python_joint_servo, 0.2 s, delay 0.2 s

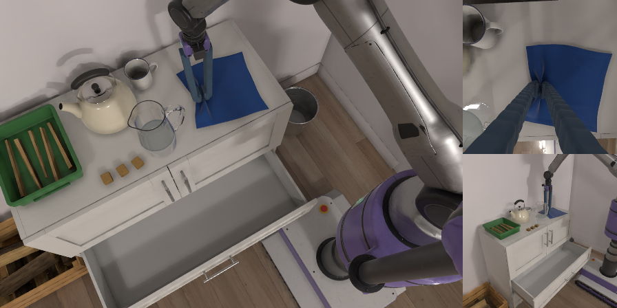R joints -21 49 94 0 37 30, 735 275 880, 0 0 -100, -16 -99 0, 4. Torso joints 255. Camera 94 528 2021, 32 -19 -93, -50 -87 1
arm.servo_j([-0.370, 0.861, 1.640, 0.005, 0.638, 0.527])
arm.gripper.move(0.004)
torso.move(0.255)

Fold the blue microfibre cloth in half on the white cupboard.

arm.servo_j([-0.337, 0.822, 1.675, 0.086, 0.620, 0.430])
arm.gripper.move(0.002)
